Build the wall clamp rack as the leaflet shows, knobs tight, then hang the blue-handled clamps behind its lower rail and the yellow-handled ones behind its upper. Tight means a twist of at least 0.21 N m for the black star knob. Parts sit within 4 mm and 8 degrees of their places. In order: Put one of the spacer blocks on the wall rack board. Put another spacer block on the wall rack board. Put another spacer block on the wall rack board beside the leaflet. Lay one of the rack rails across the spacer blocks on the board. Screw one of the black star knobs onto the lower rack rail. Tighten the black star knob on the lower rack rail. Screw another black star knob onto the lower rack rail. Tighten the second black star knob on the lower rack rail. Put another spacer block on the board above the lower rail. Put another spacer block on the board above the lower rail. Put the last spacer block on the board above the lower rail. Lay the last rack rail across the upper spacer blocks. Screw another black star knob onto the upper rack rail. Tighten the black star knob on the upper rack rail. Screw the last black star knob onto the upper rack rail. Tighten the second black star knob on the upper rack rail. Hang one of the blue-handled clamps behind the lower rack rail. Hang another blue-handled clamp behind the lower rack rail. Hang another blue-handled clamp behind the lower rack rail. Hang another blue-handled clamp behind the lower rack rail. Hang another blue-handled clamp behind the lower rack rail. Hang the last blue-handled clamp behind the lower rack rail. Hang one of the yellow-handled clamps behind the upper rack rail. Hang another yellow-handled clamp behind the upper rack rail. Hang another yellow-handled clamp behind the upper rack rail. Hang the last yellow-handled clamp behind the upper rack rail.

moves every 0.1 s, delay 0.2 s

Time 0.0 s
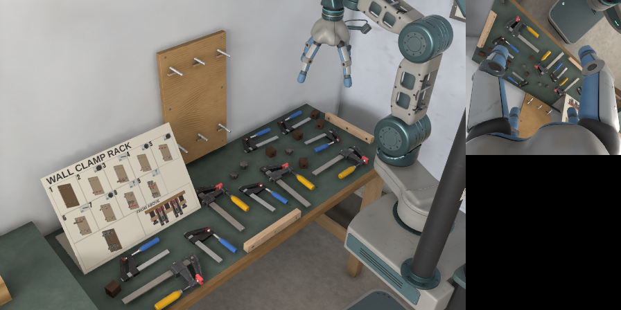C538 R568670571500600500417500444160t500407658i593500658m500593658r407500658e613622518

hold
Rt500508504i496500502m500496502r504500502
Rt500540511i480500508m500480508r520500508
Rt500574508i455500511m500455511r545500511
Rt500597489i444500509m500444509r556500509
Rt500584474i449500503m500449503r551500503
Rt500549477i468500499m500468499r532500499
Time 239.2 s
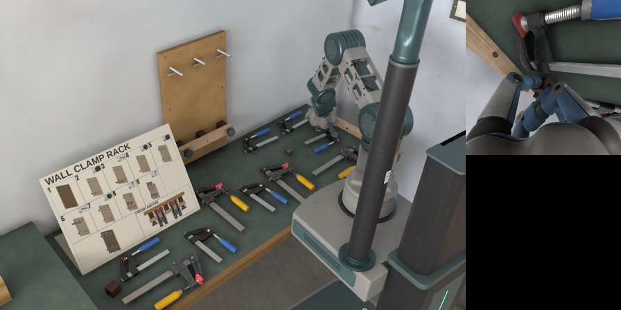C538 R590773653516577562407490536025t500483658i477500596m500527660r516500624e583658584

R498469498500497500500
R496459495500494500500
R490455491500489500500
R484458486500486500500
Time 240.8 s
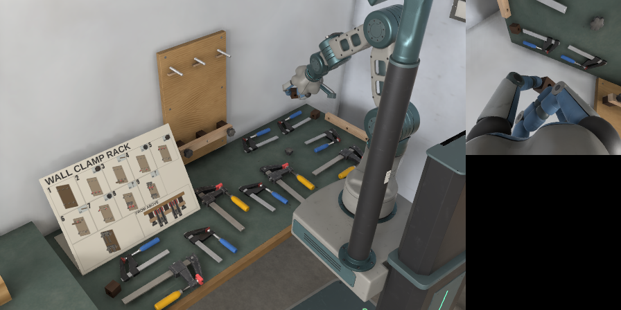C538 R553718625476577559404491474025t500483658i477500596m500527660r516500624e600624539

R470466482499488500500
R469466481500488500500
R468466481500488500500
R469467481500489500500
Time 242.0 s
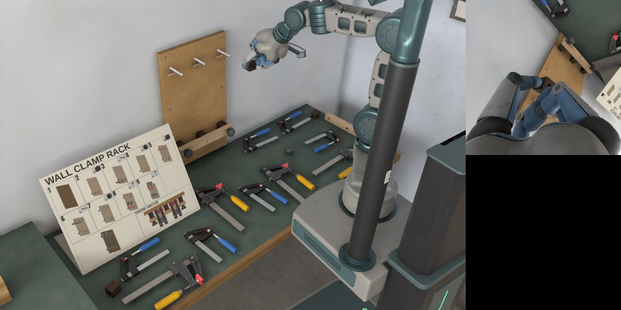C538 R510678601452578541427490432025t500483658i477500596m500527660r516500624e599622531

R487493496
hold
hold
hold
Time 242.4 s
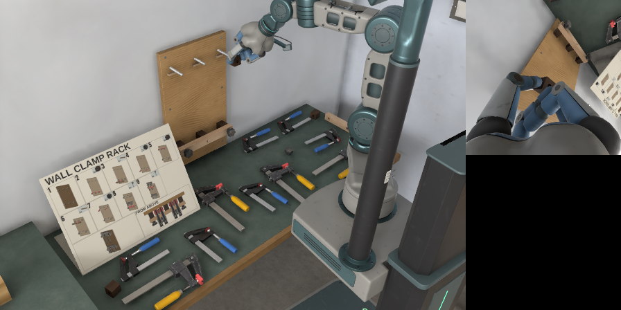C538 R503675599450577539429490430025t500483658i477500596m500527660r516500624e595622532

hold
hold
R501499501501499501500
R501499502502498501500
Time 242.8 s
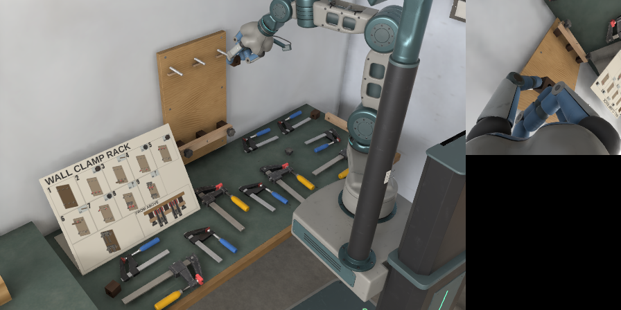C538 R503675599450577539429490430025t500483658i477500596m500527660r516500624e595622532

R501499502501498501500
R501499503
R500499503
R498499503
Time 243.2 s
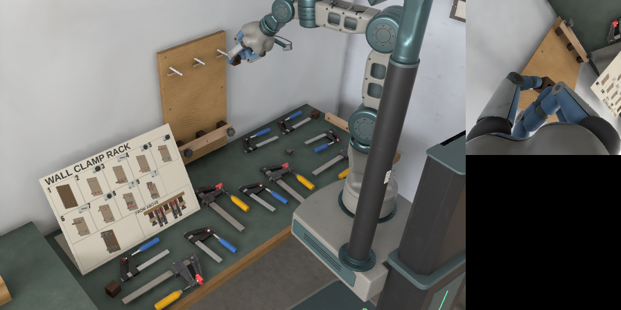C538 R504674600448576539431490428025t500483658i477500596m500527660r516500624e596622532

R497500503
R497500503
R497500503
R497500503
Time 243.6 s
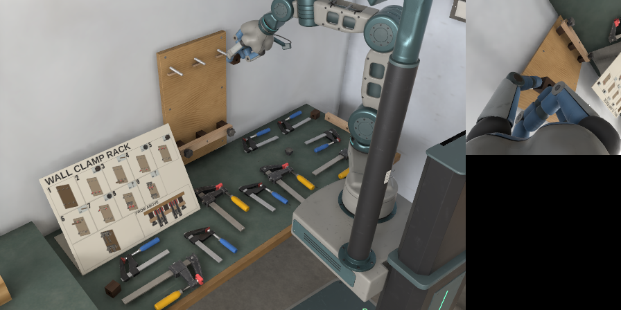C538 R503674602448576539431490428025t500483658i477500596m500527660r516500624e595622533

R497500504
R497500504
R496500505
R496500505
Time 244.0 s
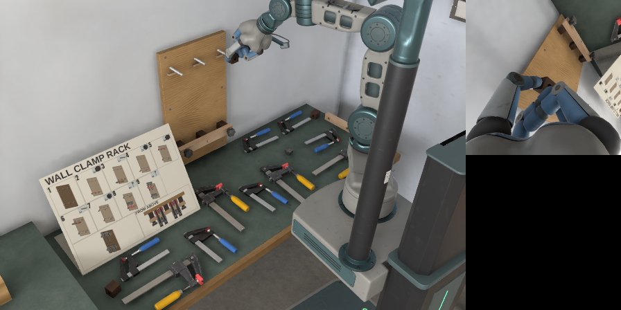C538 R502674603448576539431490428025t500483658i477500596m500527660r516500624e593623534

R496500505
R497499504
R497499504501500500500
R496500504501500501500
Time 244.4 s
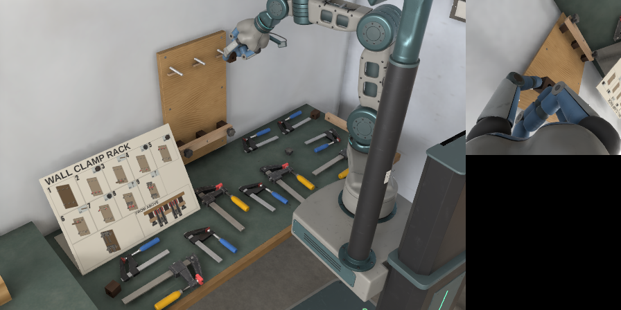C538 R500674605448576539431490428025t500483658i477500596m500527660r516500624e591623536

R496501504502500502500
R497500504502500502500
R498500504502500502500
R497500505503500502500
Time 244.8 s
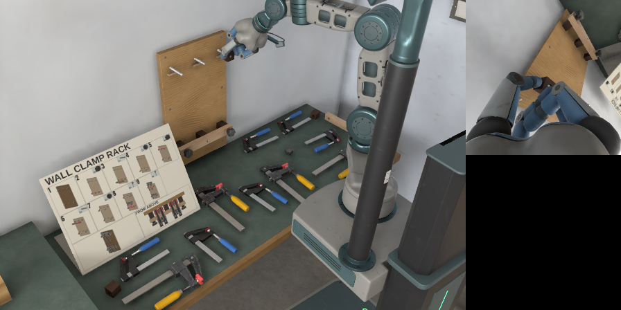C538 R498674607447574541432490428025t500483658i477500596m500527660r516500624e590623536

R497501504503500502500
R496500504503500502500
R497500504502500502500
R497500503502500502500
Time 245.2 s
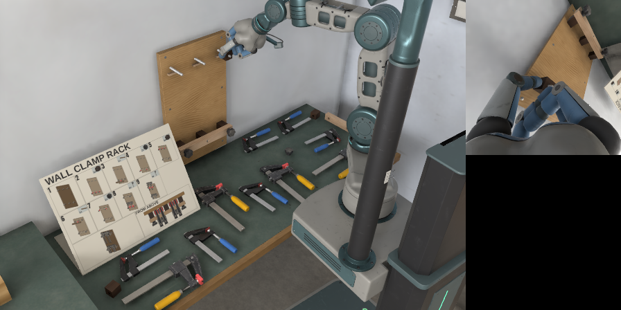C538 R497674609444571544432491427025t500483657i477500596m500527660r516500624e590623536

R497500503502500502500
R497500504502500502500
R497500503
R498500502
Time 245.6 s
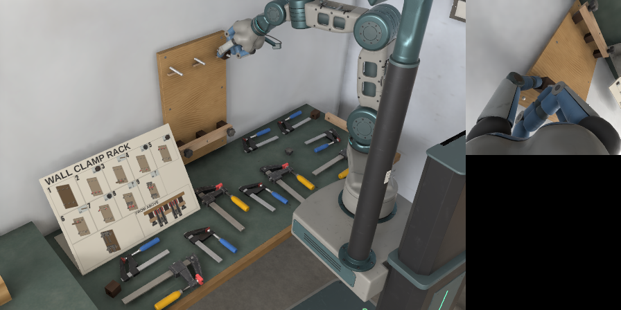C538 R495674611443568546432491427025t500483657i477500596m500527660r516500624e590623537

R498499502
R498500502
R498500502
R498500502
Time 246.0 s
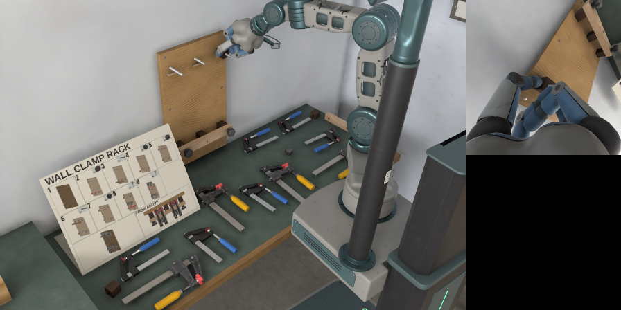C538 R495674612442568546432491427025t500483657i477500596m500527660r516500624e589623537

R498500502
R498500502
R498500502
R498500502
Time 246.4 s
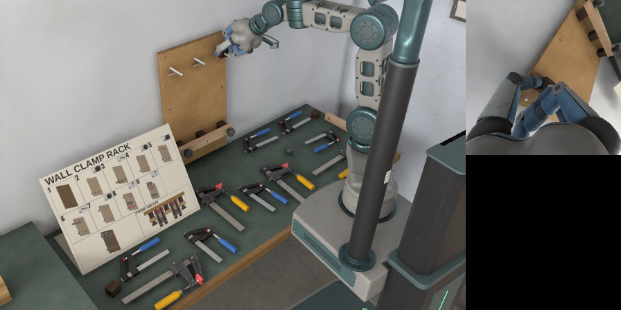C538 R494674613442568546432491427025t500483657i477500596m500527660r516500624e588623538

hold
R499500501
R499500502
R498500502
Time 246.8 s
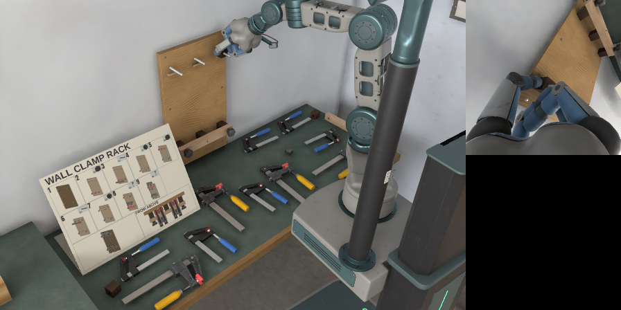C538 R493674613442568546432491427025t500483657i477500596m500527660r516500624e587623539

R499500502
hold
hold
Rt500496499m500503500r504500494
Rm500504500
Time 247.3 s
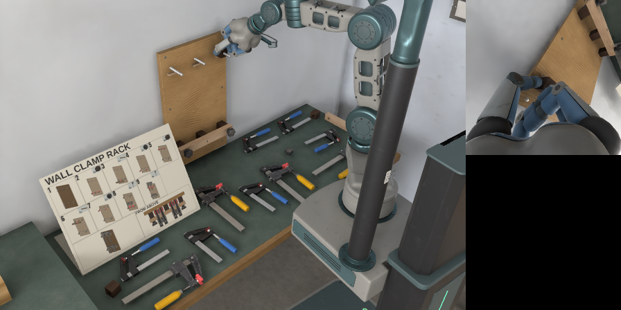C538 R493674614442568546432491427025t500483657i477500596m500527660r516500624e587623539

R500500500t500496499m500504500
Rt500494501
Rt500496501m500503500
Rm500503500
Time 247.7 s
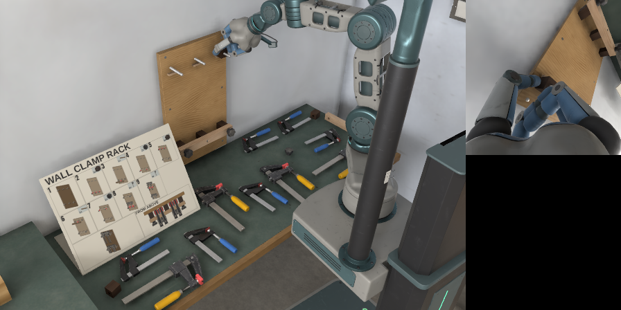C538 R493674614442568546432491427034t500478656i477500595m500531661r516500624e587623539

hold
Rm500503499
Rm500503499
Rm500502499
Rm500500499
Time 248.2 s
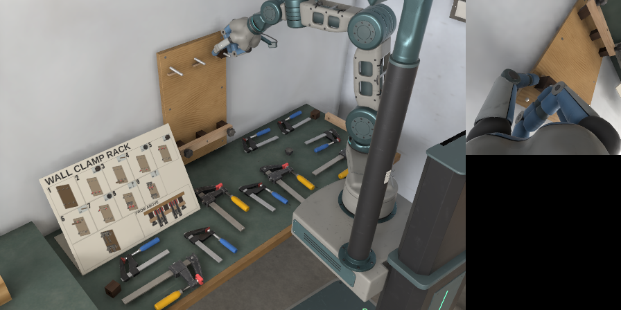C538 R493674614442568546432491427040t500476657i477500595m500534660r516500624e587623539

Rm500498499
R501499499m500498499
R506494494m500498499
R512488487m500498499
R521487476
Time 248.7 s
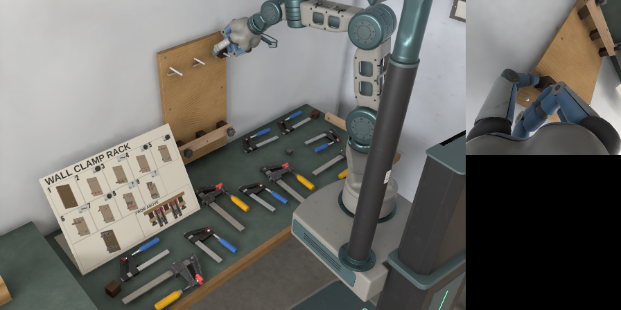C538 R494673613442568546432491427039t500476657i477500595m500534659r516500624e588623538

R530491470500502500500m500499499e536497480
R537501481500507500500
R540512497500511500500
R539522510499512499500
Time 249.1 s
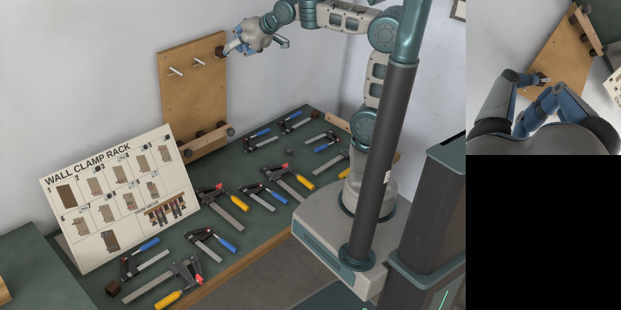C538 R508671603445567550427491432038t500476657i477500595m500532657r516500624e601622530

R539525516499511499500
R539525520500510500500
R538526521500510500500
R536528521500511499500
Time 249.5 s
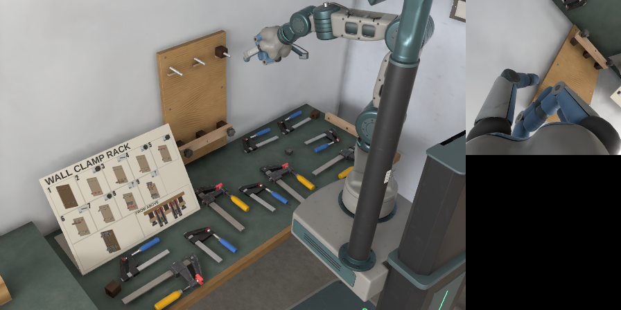C538 R525681610454567558418491444038t500476657i477500595m500532657r516500624e608622527

R534529522499512499500
R532530523499514500500
R531531523498516500500
R530533523498517500500
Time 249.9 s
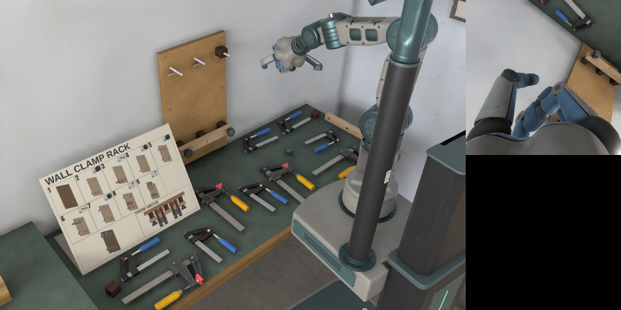C538 R538692618464568564410491458038t500476657i477500595m500532657r516500624e607622528

R528535523498517500500
R526535524498517499500
R525536523498517499500
R523536524499516500500
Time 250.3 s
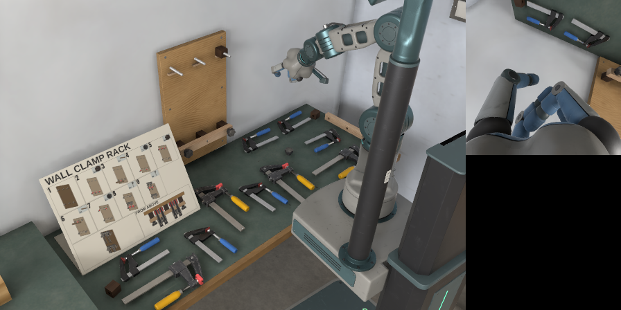C538 R551707629480570568402490482038t500476657i477500595m500532657r516500624e600623535

R523536524499516500500
R522536525498516500500
R521536525498517500500
R521537526498517500500e478522536
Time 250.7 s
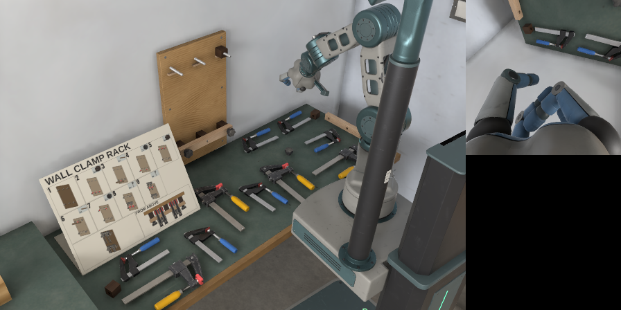C538 R562723639497572569401490506038t500476657i477500595m500532657r516500624e589627549

R521537526498516500500
R522537526499516499500
R520536527499516499500
R520536528499514500500
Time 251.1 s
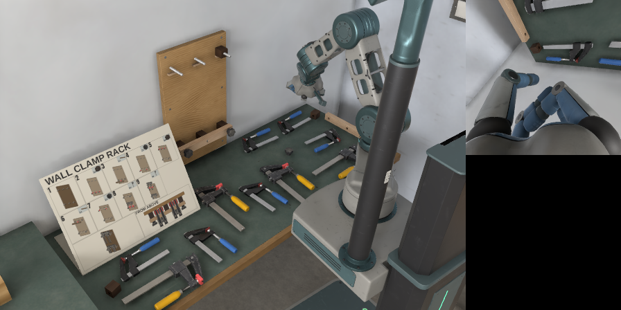C538 R573741651516575565406491533038t500476657i477500595m500532657r516500624e580637564

R521536529500512500500
R520536530501510500500
R517534529501510500500
R514527525500508500500
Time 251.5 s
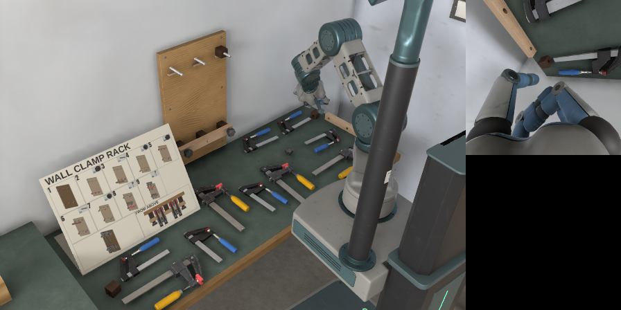C538 R581754662525575561412491547038t500476657i477500595m500532657r516500624e576651579

R509519518500506500500
R504510510
R500503503
hold
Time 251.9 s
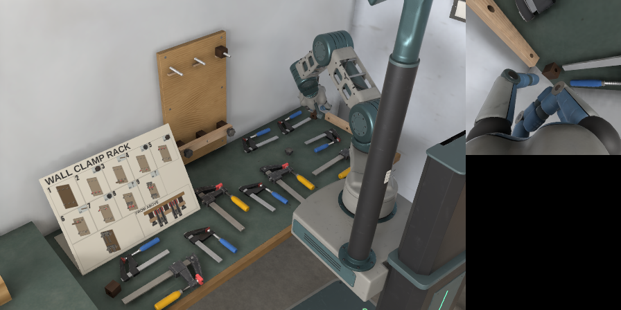C538 R586763670531575558417491556038t500476657i477500595m500532657r516500624e575661586

hold
hold
R499504501
R499508501500501500500
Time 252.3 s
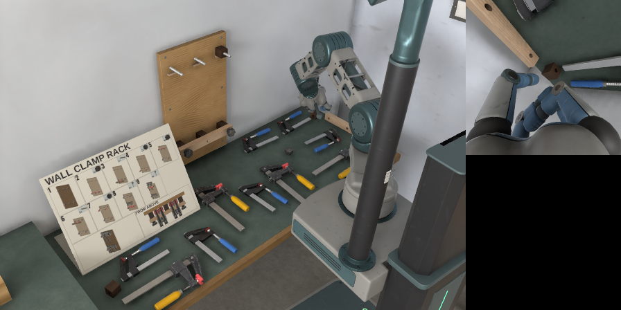C538 R586763670531575558417491555038t500476657i477500595m500532657r516500624e575661586

R499513501500502500500
R500515502
R501517502500502500500
R501517502
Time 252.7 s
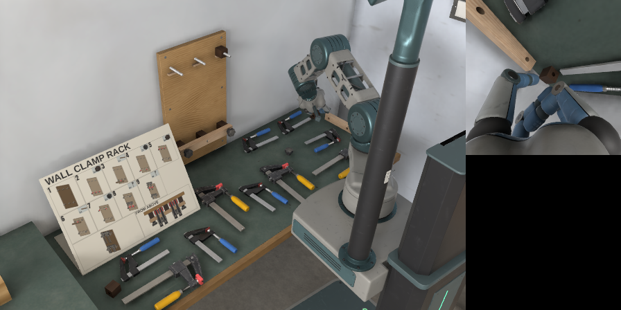C538 R586769671532575558418491557038t500476657i477500595m500532657r516500624e573666588

R500514501
R500510501
R501505500
hold
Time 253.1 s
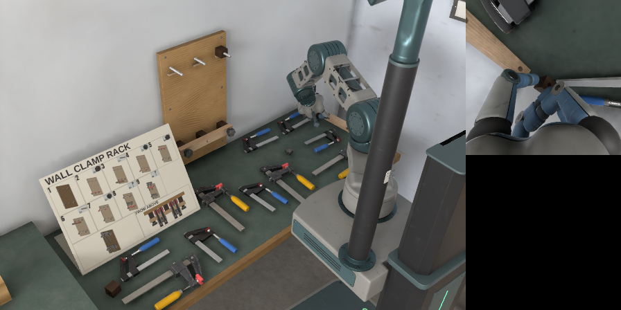C538 R586774671533575557419491558038t500476657i477500595m500532657r516500624e572671590

R500500500
hold
Rt500504501m500497501
hold
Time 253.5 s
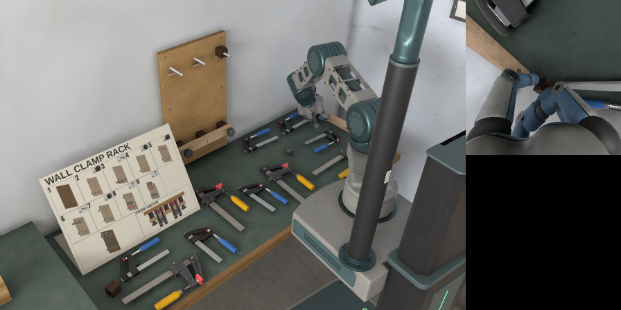C538 R586775671533575557419491558038t500476657i477500595m500532657r516500624e572671590

Rt500504501
Rt500506500m500497501
Rt500505499m500497501
Rm500497501
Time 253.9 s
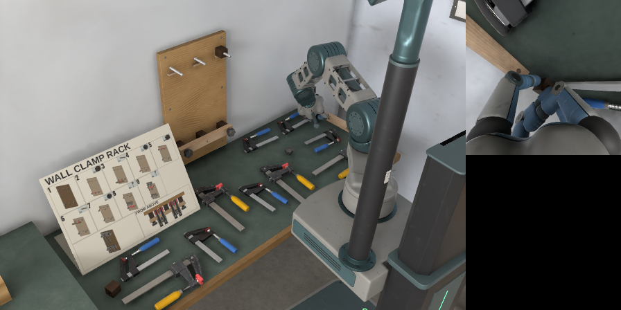C538 R586775671533575557419491558030t500481658i477500595m500529658r516500624e572671590

Rt500502499m500497501
Rt500502499
Rt500503499
Rt500504498m500497500
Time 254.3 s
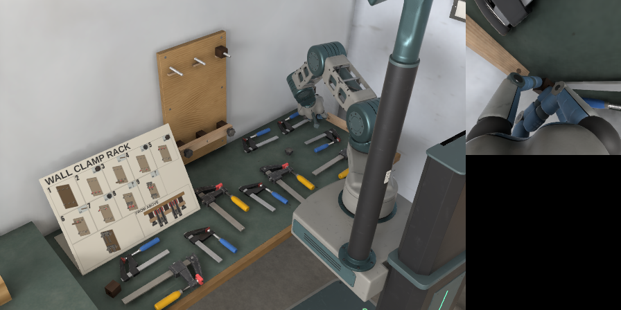C538 R586775671533575557419491558026t500483658i477500595m500528660r516500624e572671590

Rm500497500
hold
hold
hold
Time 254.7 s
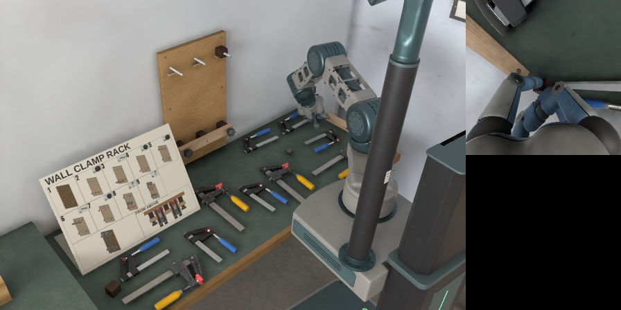C538 R586775671533575557419491558025t500485657i477500595m500529661r516500624e572671590

R500499500
R500497500
R500495500
R500489499
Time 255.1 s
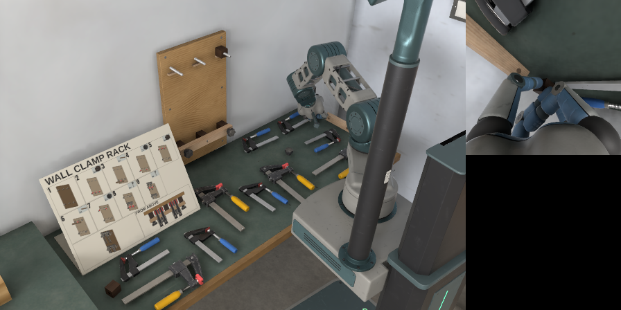C538 R586774671533575557419491558025t500485657i477500595m500529662r516500624e572671590

R500481498
R498468494500497500500
R495457490500493500500
R491454483500488500500
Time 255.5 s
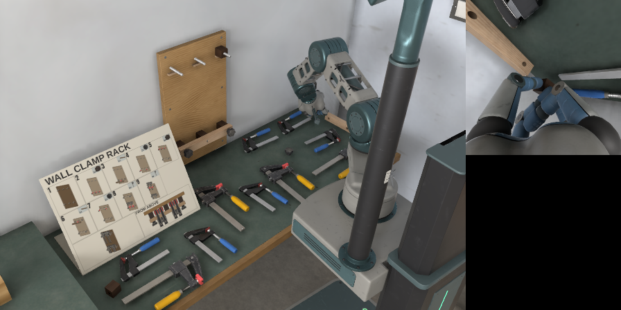C538 R586766670532575558418491557025t500485657i477500595m500529662r516500624e574664587

R488458477500485500500
R483463471500484500500e518462466
R479466467499484500500
R477469465499485500500
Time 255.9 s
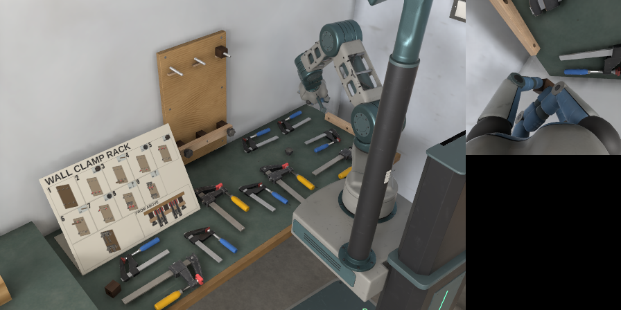C538 R580748661520574564408491539025t500485657i477500595m500529662r516500624e580646575

R475471464500486500500
R473473464500486500500
R474473464499486500500
R473473466499486500500
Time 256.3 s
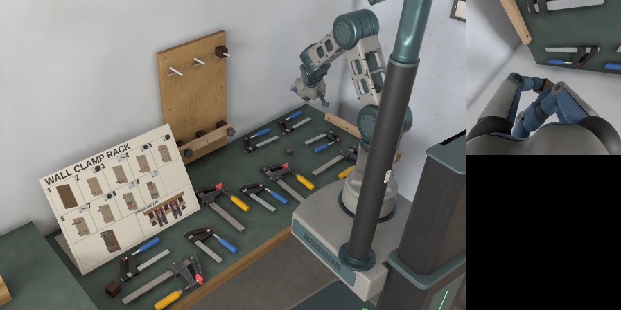C538 R568734644504574567402491516025t500485657i477500595m500529662r516500624e585633560

R471473467499486500500
R470471468499486500500
R470469470499485500500
R471468472500486500500
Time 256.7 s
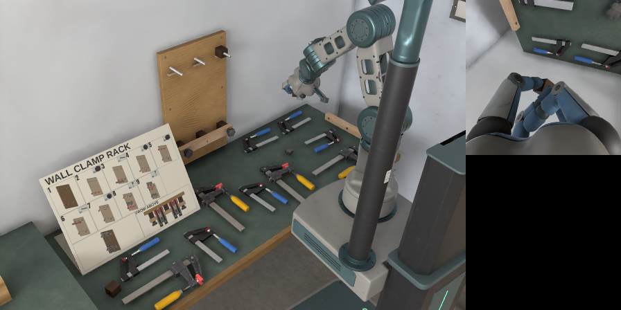C538 R557723632492575566400491498025t500485657i477500595m500529662r516500624e591626545

R470467473500487500500
R469467473499487500500
R469467473499486500500
R470467474500486500500
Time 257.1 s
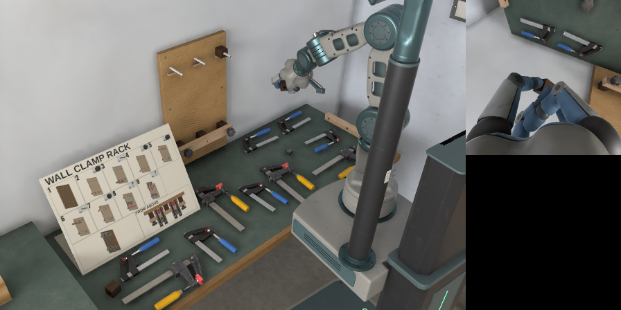C538 R544709620479575563403491479025t500485657i477500595m500529661r516500624e598622534

R469468474500487500500
R467468473499487500500
R466469473499486500500
R465470474500486500500
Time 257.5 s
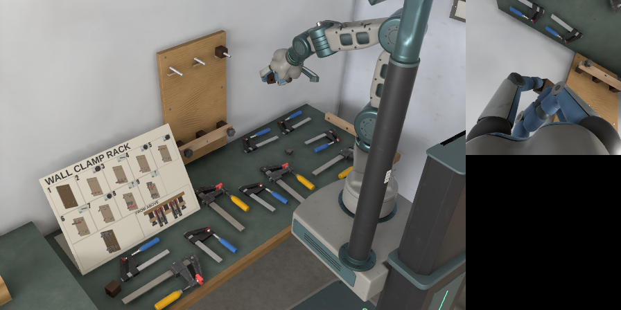C538 R529694607466575557410491458025t500485657i477500595m500529661r516500624e604622528

R463472473500487500500
R462475474500488500500
R461478474500488500500
R460480475499490501500
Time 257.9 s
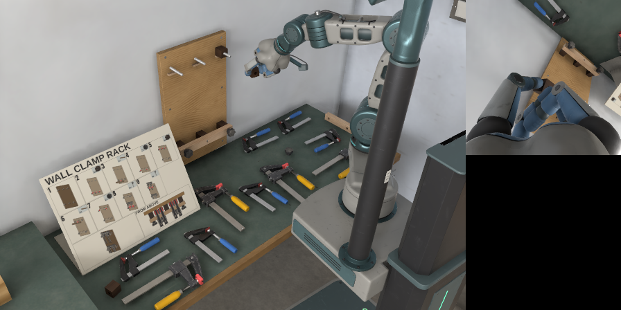C538 R515684597457575551418491444025t500485657i477500595m500529661r516500624e604623528

R458481476499491501500
R456485479500492500500
R455490484500493500500
R462496495500495500500
